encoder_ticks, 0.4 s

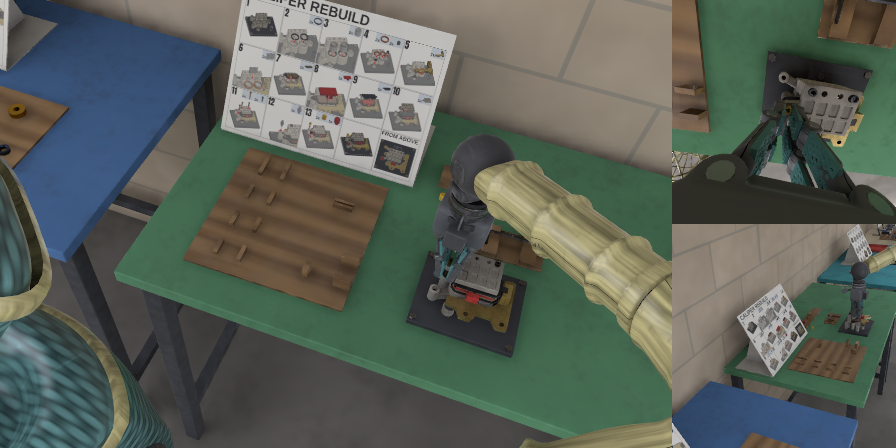R joints 136 52 42 116 110 71 49, 651 -291 104, 0 -1 -100, 2 -100 1, 8. Torso joints 561. Base. Camera -6 -359 971, 57 24 -78, 46 -88 7
3590,2636,2522,3373,3301,2857,2604,8,561,0,0,2048

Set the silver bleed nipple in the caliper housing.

3591,2637,2522,3374,3301,2855,2606,23,561,0,0,2048
